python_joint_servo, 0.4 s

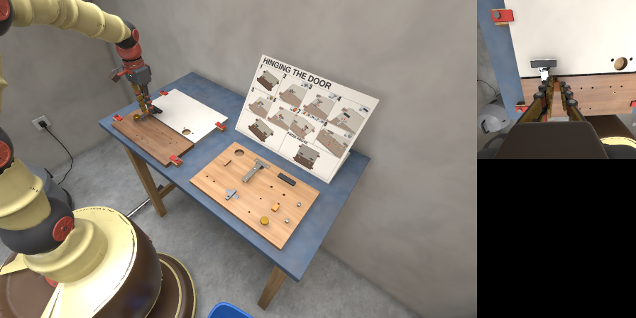R joints -30 6 26 91 -1 58 30, 507 270 57, 0 -1 -100, 0 -100 1, 15. Torso joints 58. Base. Camera 127 -486 642, 52 40 -76, 63 -78 2
arm.servo_j([-0.518, 0.098, 0.454, 1.587, -0.011, 1.008, 0.527])
arm.gripper.move(0.015)
torso.move(0.058)
base.move(0.000, 0.000, 0.000)

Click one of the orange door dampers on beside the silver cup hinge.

arm.servo_j([-0.562, 0.143, 0.454, 1.548, -0.002, 0.996, 0.566])
arm.gripper.move(0.000)
